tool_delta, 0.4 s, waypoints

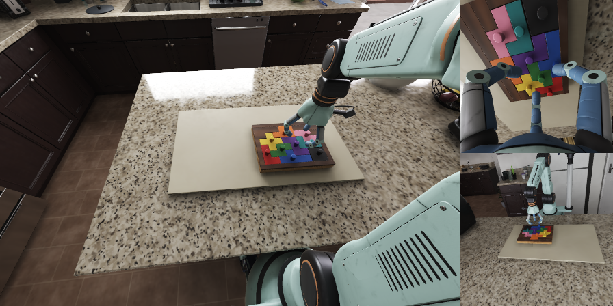R 247 426 348, 0 100 1, -63 0 -78, 57, tips 0 -34 138, 33 19 142, -33 19 142. Base. Camera 554, 0 84 54, 100 0 0

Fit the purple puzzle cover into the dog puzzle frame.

R498560448500500500585t500452509i538522505m462523505 B500500500
